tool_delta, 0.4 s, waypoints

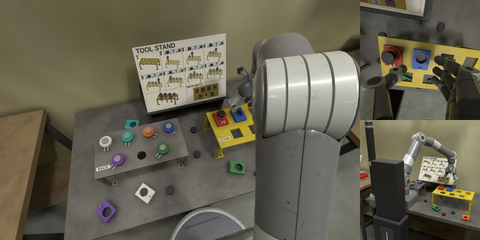R 285 615 470, 1 100 0, 94 -1 34, 64, tips 0 -45 176, 30 43 178, 0 43 178, -30 43 178. Base. Camera 839, 0 84 54, 100 0 0

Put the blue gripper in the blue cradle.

R492472479500500448501t500500500i500500500m500500500r500500500 B500500500
